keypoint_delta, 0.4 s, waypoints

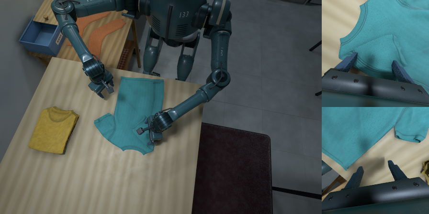R -251 807 374, 0 100 0, -55 0 -84, 71. L -31 865 164, -33 94 -5, -15 0 99, 100. Base. Camera 884, 4 94 33, 100 -4 0

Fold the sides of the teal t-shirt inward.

R494499487485500463515499533 L500471508501501499502501499 B500500500
